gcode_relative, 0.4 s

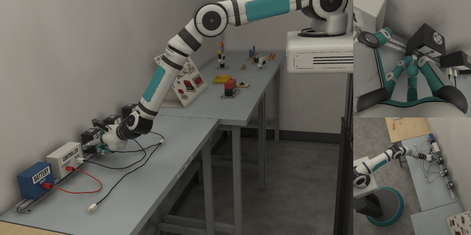R 840 113 55, 81 -29 -51, -46 -86 -24, 59, tips 0 -74 147, -11 4 130, 3 18 149, 13 -17 93, -3 -6 145. Base. Camera 179 1300 610, 27 -91 -33, -96 -26 -7

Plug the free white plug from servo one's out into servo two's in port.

G91 G1 X4.2 Y-0.6 Z0.4 A0.0 B0.0 C0.0 S44.5
M100 (index) 7.1 -3.9 2.4
M100 (little) -1.0 0.5 0.5
